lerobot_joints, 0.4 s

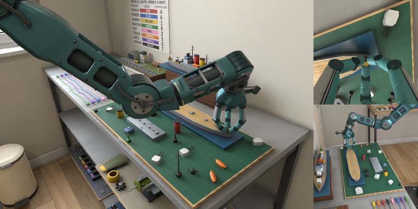R joints 20 38 68 34 -85 121, 600 -121 62, 0 -1 -100, -74 -67 0, 7, tips 0 -11 152, 10 6 152, -11 6 152. Torso joints 691. Base. Camera 57 -527 491, 49 74 -46, 82 -57 -5
{"j1.pos": 19.7, "j2.pos": 37.5, "j3.pos": 68.3, "j4.pos": 34.4, "j5.pos": -85.3, "j6.pos": 121.4, "grip.pos": 5, "thumb_x.pos": 0.0, "thumb_y.pos": -11.3, "thumb_z.pos": 151.8, "index_x.pos": 10.1, "index_y.pos": 5.8, "index_z.pos": 151.9, "middle_x.pos": -10.7, "middle_y.pos": 6.2, "middle_z.pos": 151.6, "t1.pos": 690.9, "forward.pos": 0.0, "left.pos": 0.0, "turn_left.pos": 0.0}

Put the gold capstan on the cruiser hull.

{"j1.pos": 18.1, "j2.pos": 34.2, "j3.pos": 74.1, "j4.pos": 26.2, "j5.pos": -78.1, "j6.pos": 138.7, "grip.pos": 0, "thumb_x.pos": 0.0, "thumb_y.pos": -4.2, "thumb_z.pos": 148.2, "index_x.pos": 1.1, "index_y.pos": 0.8, "index_z.pos": 146.9, "middle_x.pos": -2.7, "middle_y.pos": 0.2, "middle_z.pos": 146.7, "t1.pos": 690.8, "forward.pos": 0.0, "left.pos": 0.0, "turn_left.pos": 0.0}
